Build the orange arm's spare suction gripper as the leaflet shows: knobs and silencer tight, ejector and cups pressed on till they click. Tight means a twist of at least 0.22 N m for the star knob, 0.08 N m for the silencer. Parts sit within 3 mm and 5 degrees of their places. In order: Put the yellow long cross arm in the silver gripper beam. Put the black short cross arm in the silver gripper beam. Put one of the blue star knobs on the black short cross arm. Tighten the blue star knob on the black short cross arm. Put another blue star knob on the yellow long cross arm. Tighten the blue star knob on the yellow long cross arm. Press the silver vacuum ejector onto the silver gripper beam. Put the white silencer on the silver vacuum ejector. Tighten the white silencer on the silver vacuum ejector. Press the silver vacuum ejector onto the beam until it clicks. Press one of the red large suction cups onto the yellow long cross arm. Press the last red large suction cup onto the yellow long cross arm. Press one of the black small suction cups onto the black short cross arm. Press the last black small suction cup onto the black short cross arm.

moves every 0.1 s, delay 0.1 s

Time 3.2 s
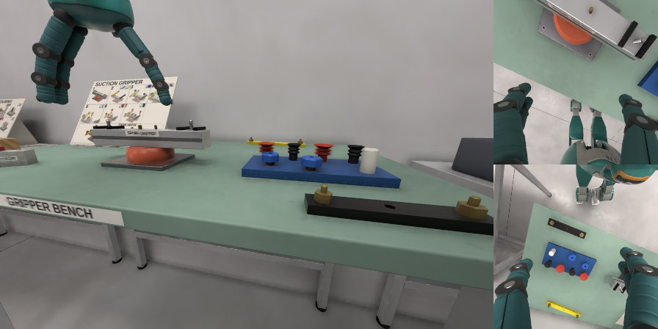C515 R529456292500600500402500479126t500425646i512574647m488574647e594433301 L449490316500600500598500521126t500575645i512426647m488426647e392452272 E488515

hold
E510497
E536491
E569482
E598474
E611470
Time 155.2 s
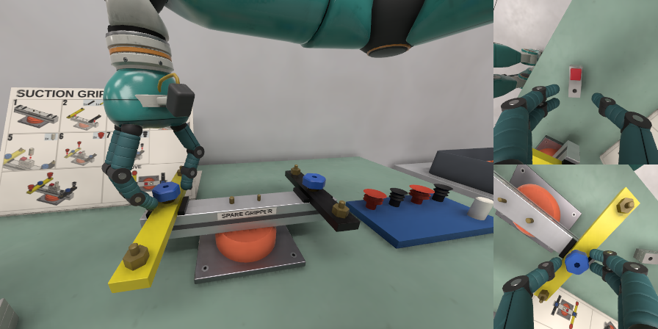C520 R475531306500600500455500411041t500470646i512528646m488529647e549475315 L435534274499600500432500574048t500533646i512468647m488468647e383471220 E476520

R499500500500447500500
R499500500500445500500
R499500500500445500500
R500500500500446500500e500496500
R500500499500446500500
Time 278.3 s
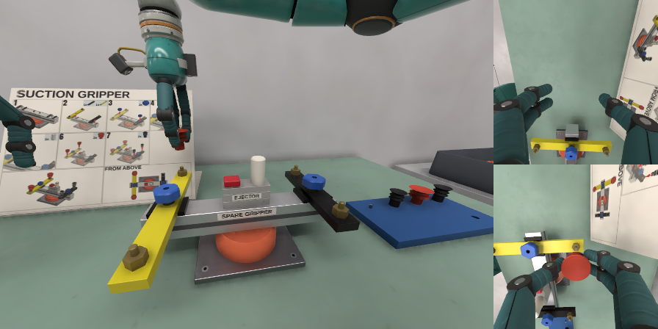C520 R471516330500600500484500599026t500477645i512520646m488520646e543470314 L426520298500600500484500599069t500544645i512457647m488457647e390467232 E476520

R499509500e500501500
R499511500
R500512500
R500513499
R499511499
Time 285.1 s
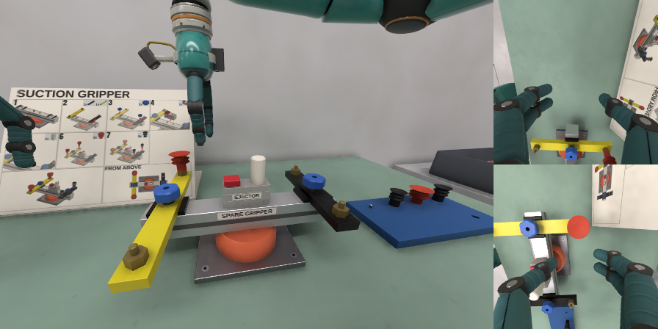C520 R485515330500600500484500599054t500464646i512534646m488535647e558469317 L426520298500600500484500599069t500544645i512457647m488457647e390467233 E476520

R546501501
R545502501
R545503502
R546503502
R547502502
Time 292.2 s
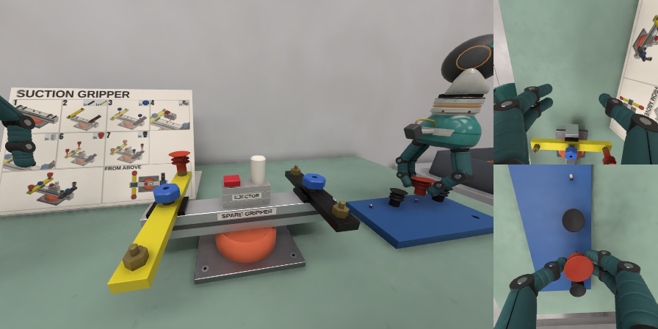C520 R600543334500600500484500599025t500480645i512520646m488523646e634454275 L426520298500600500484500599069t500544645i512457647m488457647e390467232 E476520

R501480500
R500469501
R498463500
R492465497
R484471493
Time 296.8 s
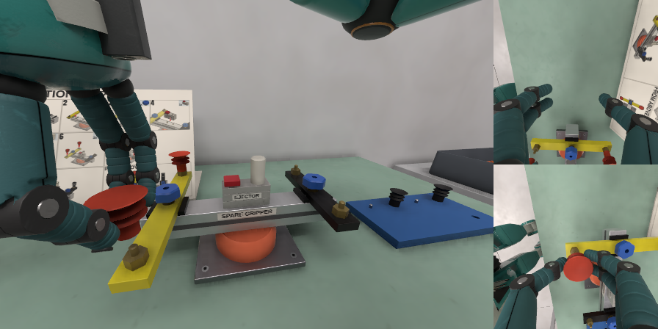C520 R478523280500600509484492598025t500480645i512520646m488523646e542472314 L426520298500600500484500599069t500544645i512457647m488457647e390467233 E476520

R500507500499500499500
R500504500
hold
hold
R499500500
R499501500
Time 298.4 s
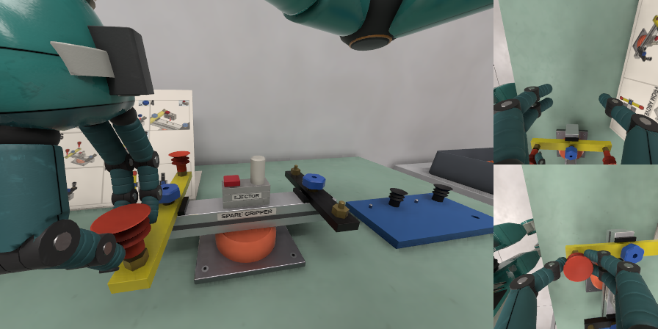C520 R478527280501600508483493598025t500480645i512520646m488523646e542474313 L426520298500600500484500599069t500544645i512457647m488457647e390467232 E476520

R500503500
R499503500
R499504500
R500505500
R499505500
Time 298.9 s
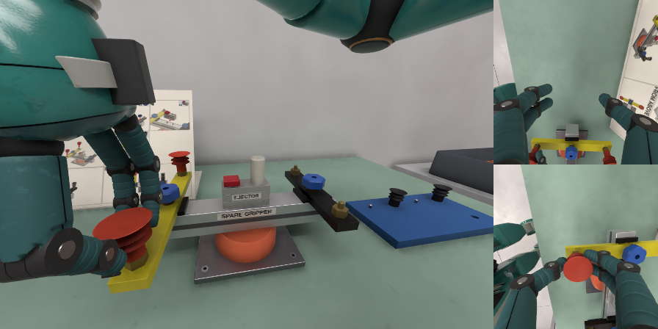C520 R478528280500600508484492598024t500480645i512520646m488522646e542475313 L426520298500600500484500599069t500544645i512457647m488457647e390467233 E476520

R499506500
hold
hold
hold
R499505500
R499503500
R500502500
R500501500
R500500500
R500499500
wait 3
R500500500
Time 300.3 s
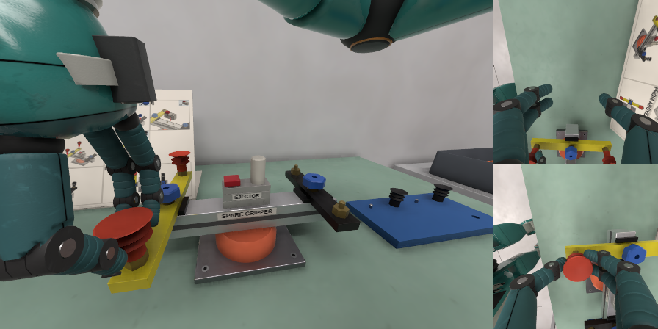C520 R478528280500600508484493598025t500479645i512520646m488522646e542475313 L426520298500600500484500599069t500544645i512457647m488457647e390467232 E476520

R500501500t500519492i500486495m500485495
Rt500507498i500495499m500495499
Rt500499500i500501500m500501500
Rt500498500i500502500m500502500
Rt500497500i500503500m500503500
Rt500496500i500504500m500504500
Rt500488500i500511500m500510500
Rt500490500m500508500
Rt500493500i500507500m500504500
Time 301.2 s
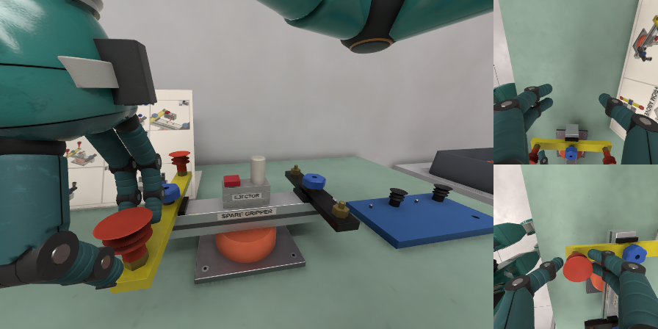C520 R478528280501600508484492598046t500468646i512530646m488532646e542475313 L426520298500600500484500599069t500544645i512457647m488457647e390467232 E476520

hold
hold
hold
R500490500
R500478500
R501467501e501474500
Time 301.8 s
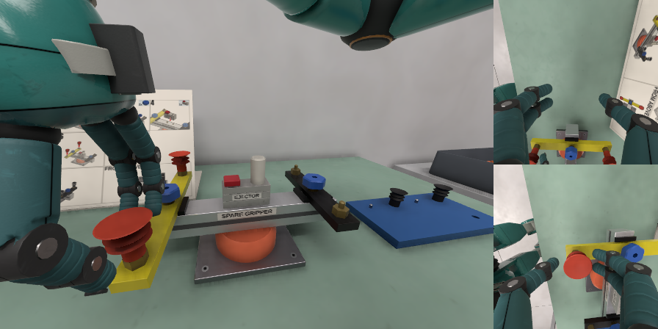C520 R478523280500600508483492598050t500466646i512533646m488533646e542472313 L426520298500600500484500599069t500544645i512457647m488457647e390467232 E476520

R506464502e506462499
R517472507e520470502
R529488514t500503500i500497500m500497500e534489506
R538498518499500500500t500505499
R542501520t500503500
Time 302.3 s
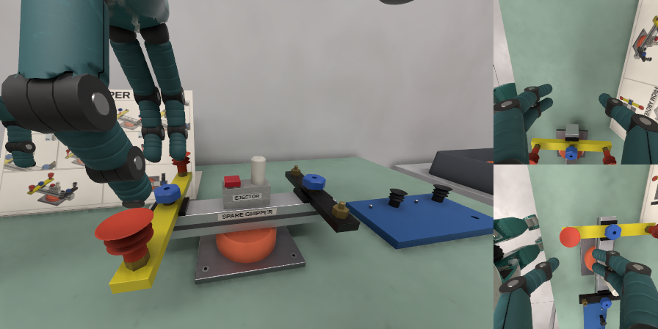C520 R487512284500600508484492598047t500467646i512532646m488531646e550462315 L426521298500600500484500599069t500544645i512457647m488457647e390467233 E476520

R543502521499500500500t500505499i500497500m500497500
R543503521498500499500t500499500i500500501m500500501
R543504520
R543504520i500501500m500501500
R541504520499500500500
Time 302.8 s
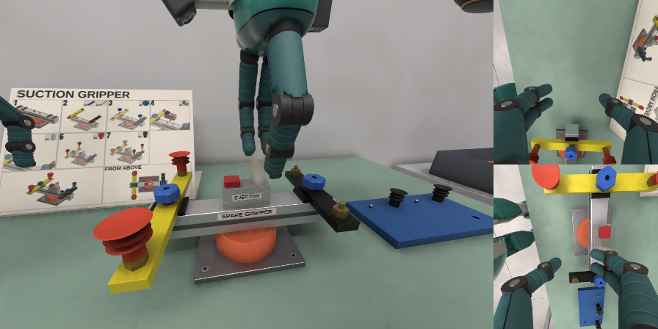C520 R511514295500600506484495598044t500469645i512530647m488530647e578464315 L426520298500600500484500599069t500544645i512457647m488457647e390467232 E476520

R541504521
R541504521
R542504521499500499500
R543504521
R543504521499500500500
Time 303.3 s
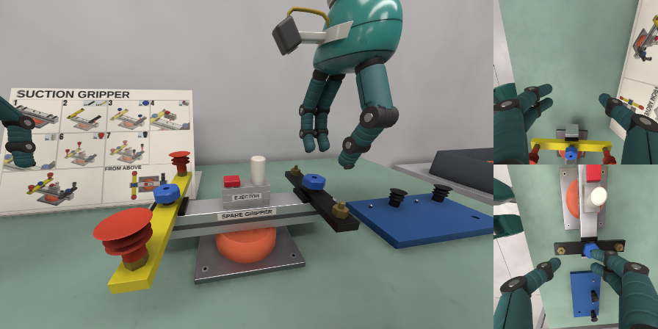C520 R533516307500600504483496599044t500469645i512530647m488530646e605463306 L426520298500600500484500599069t500544645i512457647m488457647e390467232 E476520

R544503521
R544503522
R543504521499500500500
R544504521
R544504521
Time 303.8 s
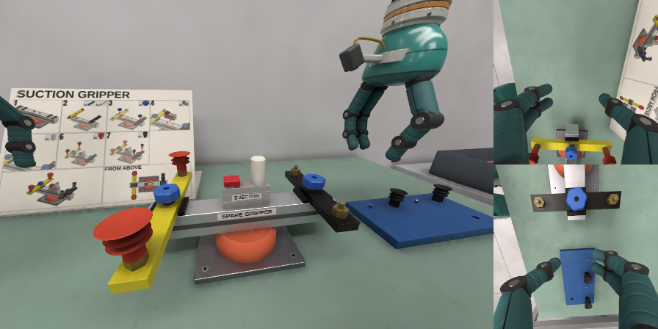C520 R557518318500600502483498599044t500469645i512530647m488530646e625458289 L426520298500600500484500599069t500544645i512457647m488457647e390467232 E476520

R543504520499500500500
R543504519
R541506519
R535512516
R526520511500500499500
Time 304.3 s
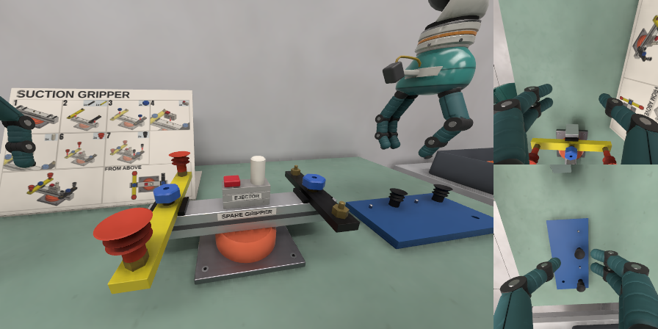C520 R581522329499600501483499599044t500469645i512530647m488530646e633452275 L426520298500600500484500599069t500544645i512457647m488457647e390467232 E476520

R514531506
R505539502
R500536500500500500500
R499526500t500497500i500503500m500503500
R499513500
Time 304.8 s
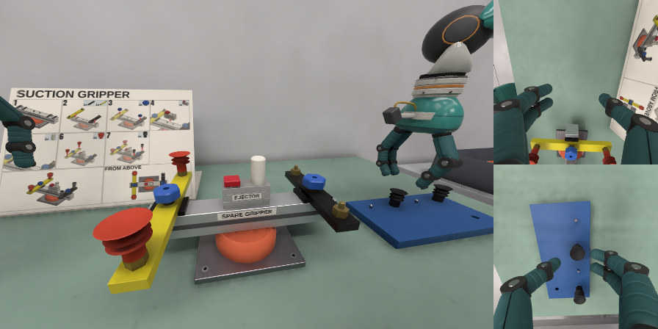C520 R585537331500600500483500599044t500469645i512530647m488530646e633455277 L426520298500600500484500599069t500544645i512457647m488457647e390467232 E476520

hold
hold
hold
hold
R501503500i500499500m500499500
R502506500t500506499i500495499m500495499
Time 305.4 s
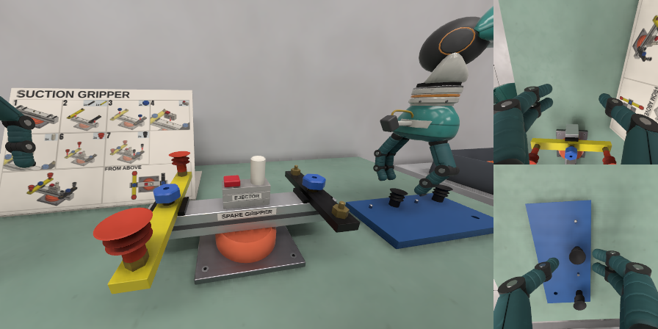C520 R585540331500600500483500599050t500466645i512533647m488533646e632457278 L426520298500600500484500599069t500544645i512457647m488457647e390467232 E476520

R502510500t500503500i500497500m500497500
R502512500t500505500i500496500m500496500
R501513500t500512497i500490498m500490498
R501513501t500502500i500498500m500498500
R500512501t500497501i500502501m500502501
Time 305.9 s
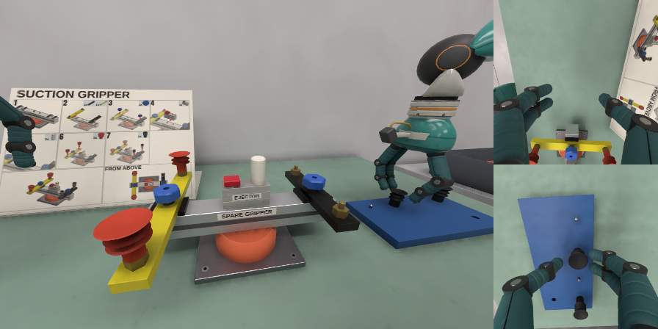C520 R586546331500600500483500599031t500476643i512524645m488524645e632459280 L426520298500600500484500599069t500544645i512457647m488457647e390467232 E476520

R500509500
hold
R500501500i500501500
Rt500504500i500495500m500496500
Rm500495500
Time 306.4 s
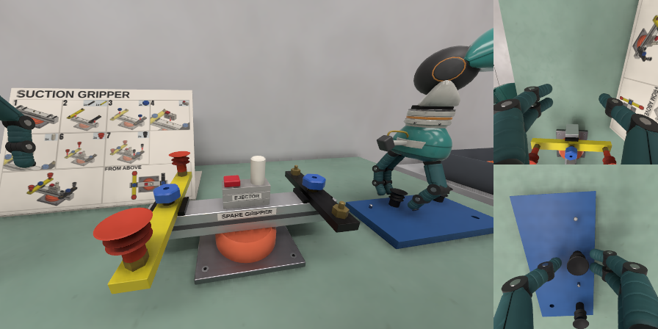C520 R586548331500600500483500599041t500471645i512528647m488528647e632460280 L426520298500600500484500599069t500544645i512457647m488457647e390467232 E476520

Rt500505500i500494500m500495500
Rt500505500i500494500m500495500
Rt500504500i500494500m500495500
Rt500505500i500494500m500495500
Rt500504500i500494500m500495500
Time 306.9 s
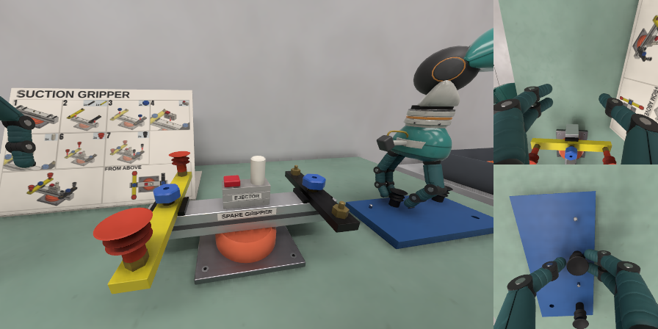C520 R586548331500600500483500599026t500477645i512520647m488521647e632460280 L426520298500600500484500599069t500544645i512457647m488457647e390467232 E476520

Rt500504500i500494500m500495500
Rt500499500i500499500m500495500
Rt500499500m500495500
Rt500505499i500494498m500497499
Rt500515495i500487496m500491497
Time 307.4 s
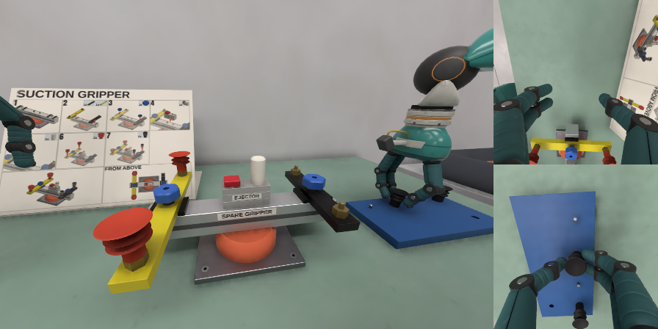C520 R586548331500600500483500599020t500479646i512517647m488516647e632460280 L426520298500600500484500599069t500544645i512457647m488457647e390467232 E476520

Rt500520492i500484494m500486494
hold
Ri500484494m500485494
Rt500517493m500486494
hold
hold
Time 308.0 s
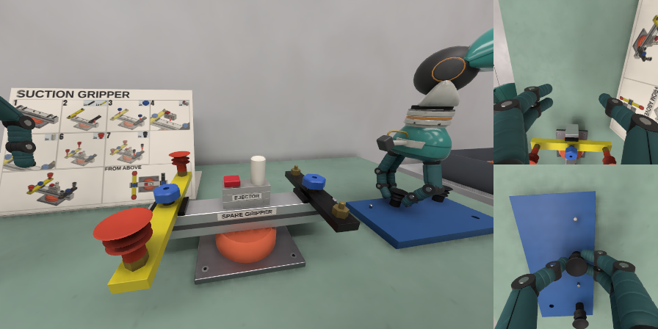C520 R586549331500600500483500599017t500482645i512516647m488515647e632460280 L426520298500600500484500599069t500544645i512457647m488457647e390467232 E476520

R500498499
R500496499
R501493499t500518492i500483493m500485494
R501489499t500517493m500486494
R500484500t500518492m500485494
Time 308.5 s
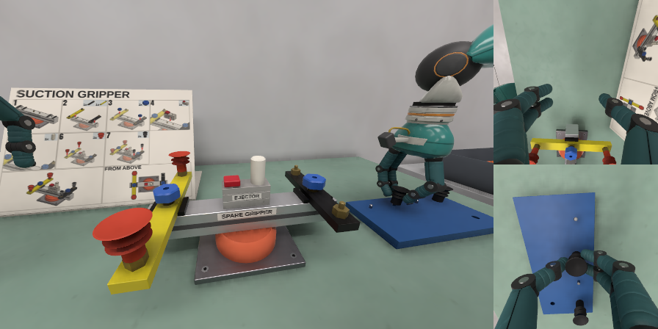C520 R586546330500600500483500599017t500482645i512515647m488515646e632458279 L426520298500600500484500599069t500544645i512457647m488457647e390467232 E476520

R500480500t500517493m500486494
R498474500i500484494
R494469500
R484468500
R474472500
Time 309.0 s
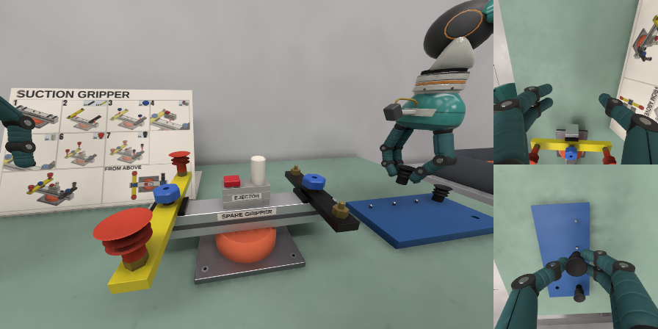C520 R583531331500600501483499599016t500482645i512515647m488515646e632455277 L426520298500600500484500599069t500544645i512457647m488457647e390467232 E476520

R465477501e490506518
R461481502e486507523
R459483502
R459486501
R460486501
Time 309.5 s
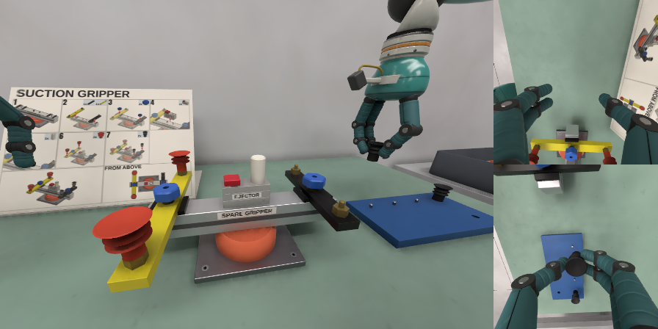C520 R565521331500600500483500599016t500482645i512515647m488515646e627458287 L426520298500600500484500599069t500544645i512457647m488457647e390467233 E476520

R459489500
R458493500
R457497500
R457499500499500500500
R459501500
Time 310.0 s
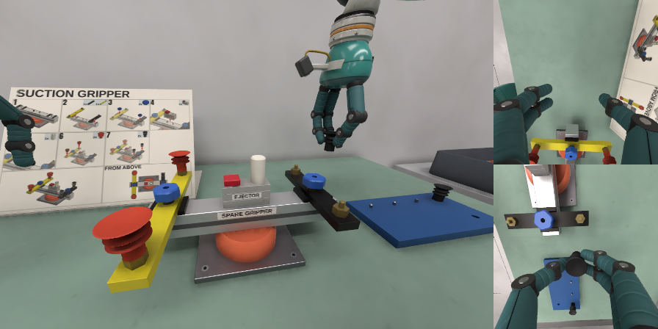C520 R542517331500600500483500599016t500482645i512515647m488515646e613464301 L426520298500600500484500599069t500544645i512457647m488457647e390467233 E476520

R467501501
R477501501e479501510
R488501500
hold
R500501500
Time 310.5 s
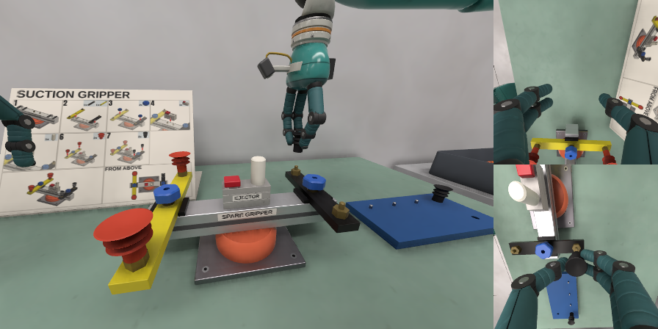C520 R529518331500600499484501599016t500482645i512515647m488515646e600466309 L426520298500600500484500599069t500544645i512457647m488457647e390467232 E476520

R500500501500500500500
hold
hold
R500503500
R500507500
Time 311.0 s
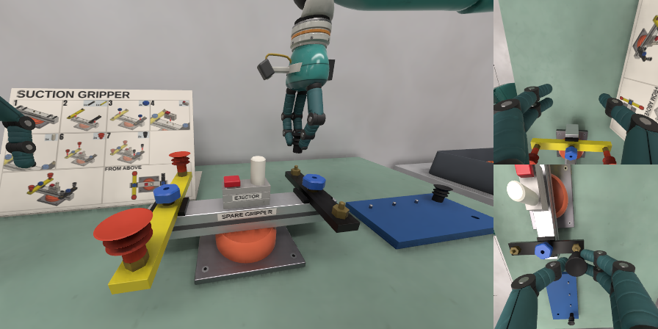C520 R529518332500600499484501599016t500482645i512515647m488515646e599467309 L426520298500600500484500599069t500544645i512457647m488457647e390467232 E476520

R501511500
R501514500i500483493m500487495
R500513500
R499509500
R500504500
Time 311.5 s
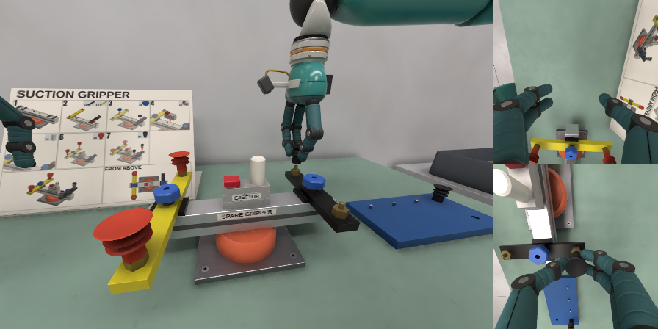C520 R529524332500600499484501599016t500482645i512515647m488515646e600469309 L426520298500600500484500599069t500544645i512457647m488457647e390467232 E476520

hold
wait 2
R500501500
hold
R500502500
R500502500
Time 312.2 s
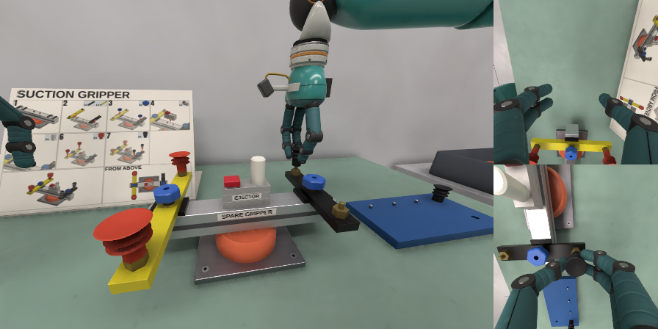C520 R529525332500600499484501599016t500482645i512515647m488515646e600470309 L426520298500600500484500599069t500544645i512457647m488457647e390467232 E476520

R500502500
R500502500
R500502500
R500503500
L500500500
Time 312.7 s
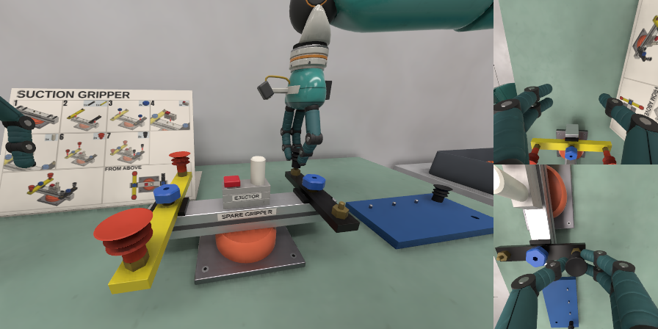C520 R529526332500600499484501599016t500482645i512515647m488515646e600470309 L426520298500600500484500599069t500544645i512457647m488457647e390467232 E476520

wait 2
R500500500
R500501500
R500502500
R500503500
R500503500
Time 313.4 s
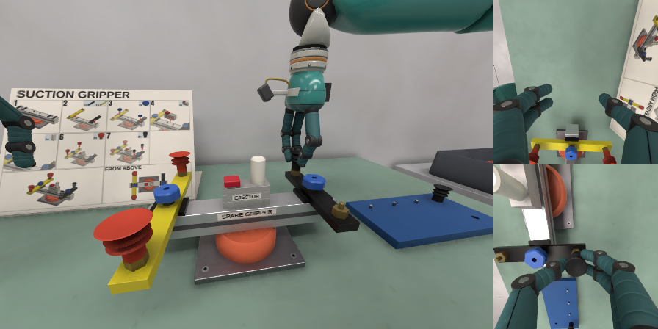C520 R529527332500600499484501599016t500482645i512515647m488515646e600471309 L426520298500600500484500599069t500544645i512457647m488457647e390467232 E476520

R500503499
R500504500t500519492i500481492m500485494
R500504500t500522490i500479491m500483493
R500504500t500524489i500478490m500482492
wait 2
R500503500
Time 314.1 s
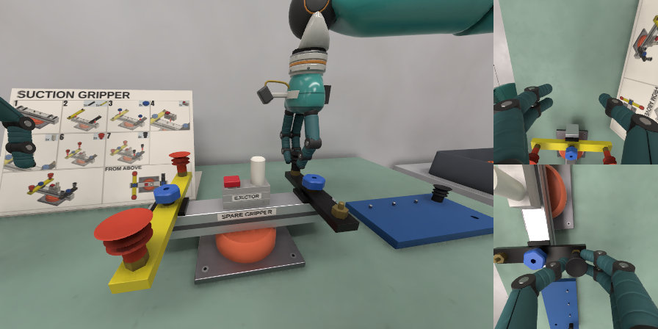C520 R529528332500600499484501599016t500482645i512515647m488515646e600471309 L426521298500600500484500599069t500544645i512457647m488457647e390467233 E476520

R500501500
hold
R500500500
R500498500
R500497500
Rt500518492i500482492m500486495
Rt500519492i500481492
Rt500521491i500479491m500484494
Rt500524489i500478490m500481492
hold
Rm500482492
hold
R500499500
R500500499t500518493i500483493m500486495
Rt500506498i500494498m500495498
Rt500499500i500501500m500501500
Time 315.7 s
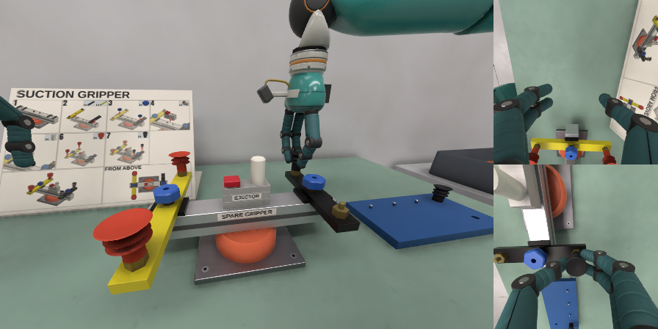C520 R529527331500600499484501599016t500482645i512515647m488515647e600471309 L426520298500600500484500599069t500544645i512457647m488457647e390467232 E476520

Rt500498500i500502500m500502500
Rt500497500i500503500m500503500
Rt500496500i500504500m500504500
Rt500489500i500513499m500513499
Rt500492500i500511499
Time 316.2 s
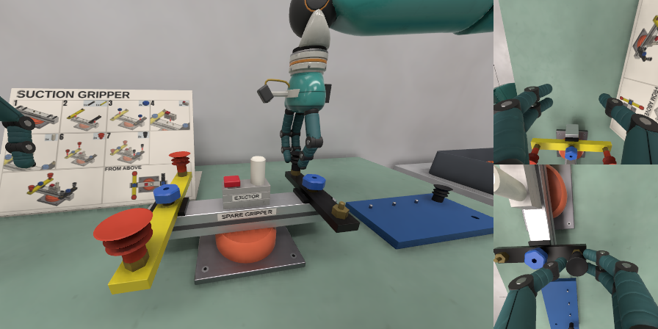C520 R529527331500600499484501599029t500476645i512522647m488521647e600471309 L426521298500600500484500599069t500544645i512457647m488457647e390467232 E476520

Ri500508499m500508499
Ri500502500m500503500
hold
hold
R501490500
R502479500
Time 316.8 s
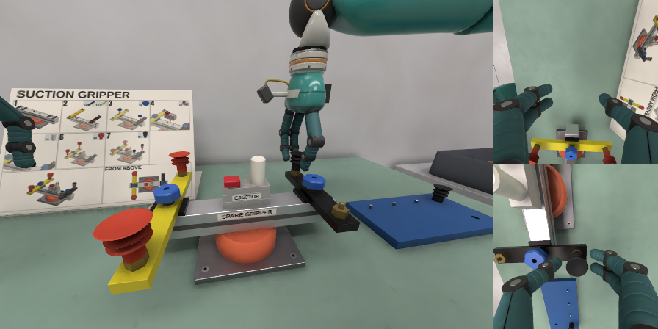C520 R529526331500600499484501599042t500470645i512529647m488529646e600470309 L426521298500600500484500599069t500544645i512457647m488457647e390467232 E476520

R506472501
R513474501
R528485501
R540498501
R546505502
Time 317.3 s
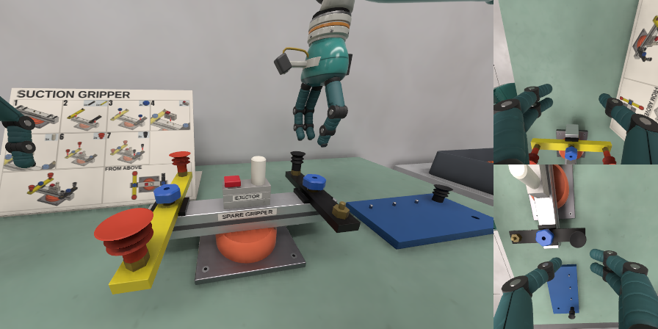C520 R538516332500600499484501599042t500470645i512529647m488529646e605465306 L426521298500600500484500599069t500544645i512457647m488457647e390467232 E476520

R548506503
R547505503
R547505503
R547506502
R547507502
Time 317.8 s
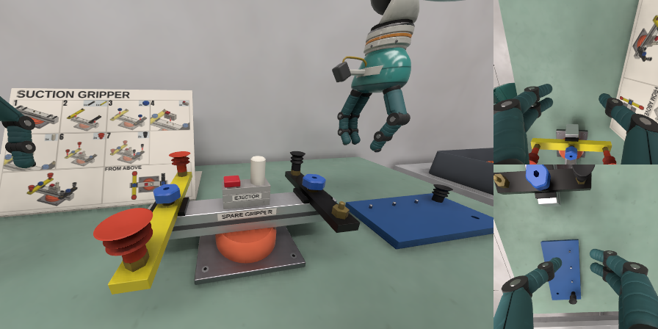C520 R566520333500600499484501599042t500470645i512529647m488529646e625459288 L426520298500600500484500599069t500544645i512457647m488457647e390467232 E476520

R547507503
R547506503501500500500
R548506503
R547506503
R547507503
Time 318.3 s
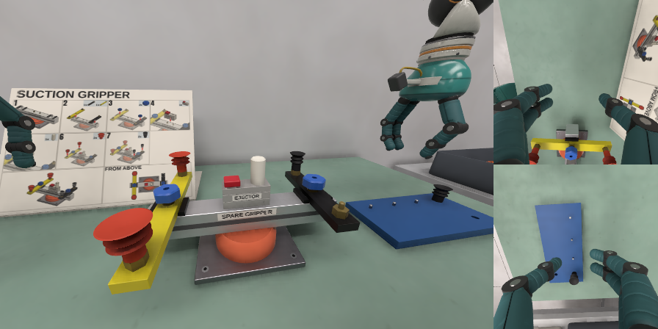C520 R591523335500600500483500599042t500470645i512529647m488529646e633451274 L426520298500600500484500599069t500544645i512457647m488457647e390467232 E476520

R547507502
R546507502
R544510501
R531521501
R516530501
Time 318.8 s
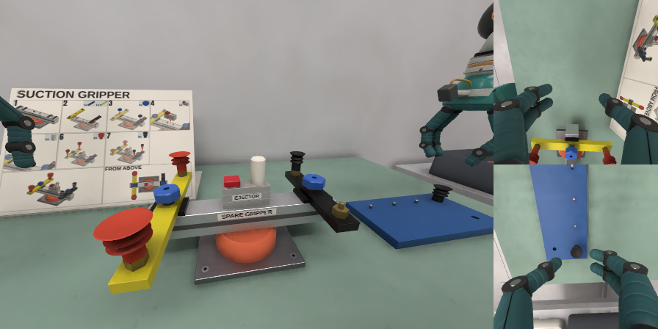C520 R614529336500600500484500599042t500470645i512529647m488529646e635447268 L426520298500600500484500599069t500544645i512457647m488457647e390467232 E476520

R506530501
R502524500
R500513500
hold
hold
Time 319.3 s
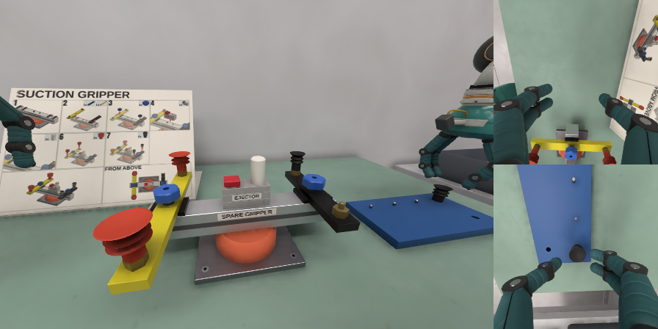C520 R616540336500600500484500599042t500470645i512529647m488529646e635450270 L426520298500600500484500599069t500544645i512457647m488457647e390467232 E476520

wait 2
R499504500
R499509499
R499515498
R499518499
R499516499
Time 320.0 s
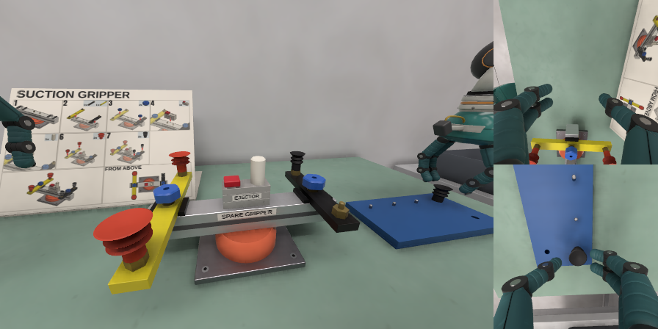C520 R615543335500600500483500599042t500470645i512529647m488529646e635452271 L426520298500600500484500599069t500544645i512457647m488457647e390467232 E476520

R500512499
R500506500
hold
hold
Rt500504500i500496500m500496500
Ri500495500
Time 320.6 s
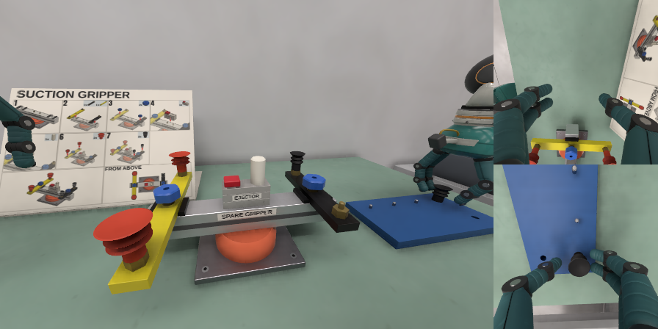C520 R615549335500600500484500599042t500470645i512529647m488529646e635454273 L426520298500600500484500599069t500544645i512457647m488457647e390467232 E476520

Rt500504500i500495500m500496500
Rt500504500i500495500m500496500
Rt500504500i500495500m500496500
Rt500504500i500495500m500496500
Rt500504500i500495500m500496500
